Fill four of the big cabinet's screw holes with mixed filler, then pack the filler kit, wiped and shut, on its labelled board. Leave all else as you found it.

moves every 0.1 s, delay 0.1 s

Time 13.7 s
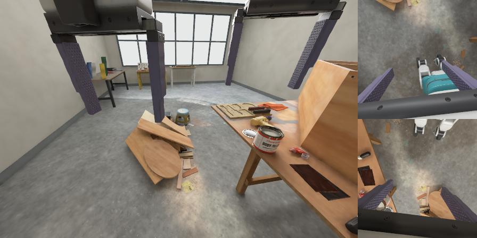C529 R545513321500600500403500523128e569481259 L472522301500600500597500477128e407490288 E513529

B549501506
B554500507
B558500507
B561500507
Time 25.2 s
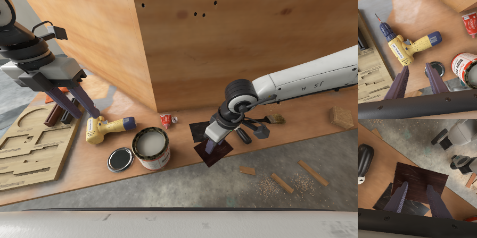C552 R533609303500600501425501434051e597504289 L424570315500600500600500499046e370510263 E500552

Re505506499
hold
R501501498
R501501498499500500500
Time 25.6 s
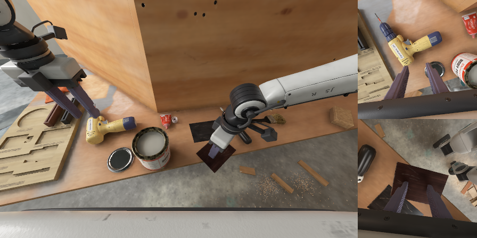C552 R534609301500600501431501428051e600505288 L424570315500600500600500499046e370510263 E500552

hold
R501499500499500500505
R502489500
R504477502500502500500
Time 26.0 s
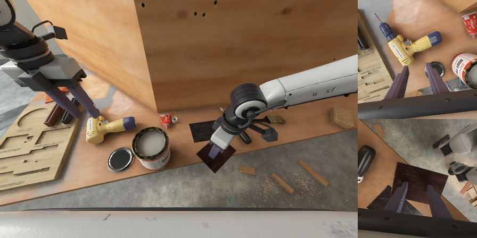C552 R535608300500600500431500427051e600505287 L424570315500600500600500499046e370510263 E500552

R516476508502507501500
R530482515504513503497e536504470
R541488520505516504500e542515464
R544490522505518503500e540519462
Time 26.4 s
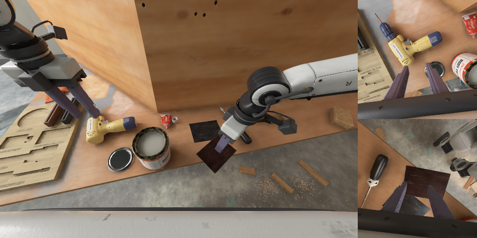C552 R542599304498600504424501435056e610504278 L424570315500600500600500499046e370510263 E500552

R544491522506518503507e534524462
R542492521506517503500
R533495516504513502500
R521497511503509501500
